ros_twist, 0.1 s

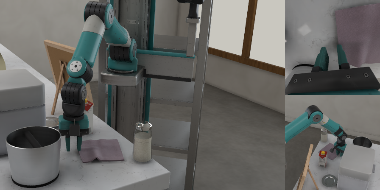R 751 -127 949, 1 -2 -100, -45 89 -2, 24. Camera 1817 310 1524, -93 -18 -32, -21 98 5

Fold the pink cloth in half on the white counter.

twist: {linear: {x: -0.003, y: -0.004, z: 0.006}, angular: {x: 0.00, y: 0.00, z: 0.00}}
gripper: {position: 0.024}
